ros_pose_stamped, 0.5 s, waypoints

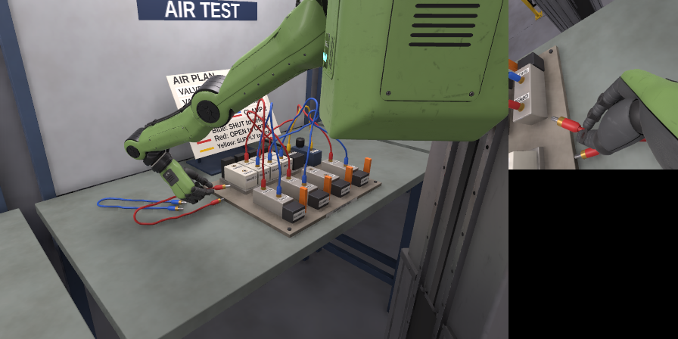R 373 -451 919, -59 -60 -53, -36 79 -50, 0, tips 23 39 124, 22 57 125, 6 32 89, -10 39 106. Base. Camera 198 434 1361, 4 -92 -39, -100 -5 0
pose: {position: {x: 0.3727, y: -0.4511, z: 0.9188}, orientation: {x: 0.074, y: -0.873, z: 0.315, w: 0.365}}
gripper: {position: 0.0000}
thumb: {thumb_x: 0.0228, thumb_y: 0.0389, thumb_z: 0.1242}
index: {index_x: 0.0215, index_y: 0.0569, index_z: 0.1254}
middle: {middle_x: 0.0057, middle_y: 0.0320, middle_z: 0.0888}
ring: {ring_x: -0.0102, ring_y: 0.0392, ring_z: 0.1061}
base: {forward: 0.0000, left: 0.0000, turn_left: 0.000}

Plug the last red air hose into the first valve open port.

pose: {position: {x: 0.3717, y: -0.4617, z: 0.9245}, orientation: {x: -0.039, y: -0.850, z: 0.377, w: 0.366}}
gripper: {position: 0.0005}
thumb: {thumb_x: 0.0203, thumb_y: 0.0448, thumb_z: 0.1223}
index: {index_x: 0.0202, index_y: 0.0496, index_z: 0.1227}
middle: {middle_x: 0.0056, middle_y: 0.0332, middle_z: 0.0913}
ring: {ring_x: -0.0097, ring_y: 0.0369, ring_z: 0.1037}
